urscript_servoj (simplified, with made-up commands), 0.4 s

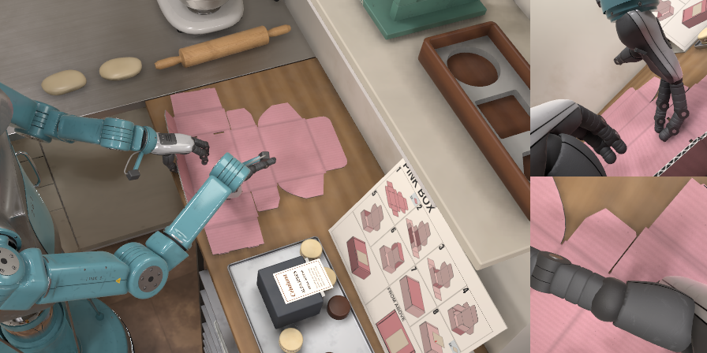R joints 54 0 -34 63 47 -84 135, 579 34 976, 20 89 -41, -8 -40 -91, 79, tips 118 9 61, 21 102 125, 4 104 126. L joints 26 14 -42 116 -10 -79 41, 495 73 975, 31 -3 -95, -95 9 -31, 53, tips 14 -12 124, 21 -79 125, 4 -79 125. Torso joints 380. Base. Camera 242 -851 2353, 25 50 -83, 93 -37 6
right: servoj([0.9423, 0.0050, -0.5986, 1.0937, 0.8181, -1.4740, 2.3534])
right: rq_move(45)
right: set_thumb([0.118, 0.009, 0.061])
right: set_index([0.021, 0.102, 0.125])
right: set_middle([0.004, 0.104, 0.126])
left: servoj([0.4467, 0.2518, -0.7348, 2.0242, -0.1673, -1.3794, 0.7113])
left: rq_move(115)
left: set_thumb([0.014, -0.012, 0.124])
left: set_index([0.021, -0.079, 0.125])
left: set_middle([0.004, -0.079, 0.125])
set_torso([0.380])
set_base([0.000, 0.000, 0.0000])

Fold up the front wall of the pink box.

right: servoj([0.9341, 0.0051, -0.5972, 1.0887, 0.8207, -1.4681, 2.3496])
right: rq_move(31)
right: set_index([0.021, 0.106, 0.124])
right: set_middle([0.002, 0.114, 0.124])
left: servoj([0.5170, 0.2116, -0.7037, 1.9554, -0.0817, -1.4461, 0.6726])
left: rq_move(160)
left: set_thumb([0.017, -0.021, 0.124])
left: set_index([0.020, -0.079, 0.126])
set_base([0.000, 0.000, -0.0001])
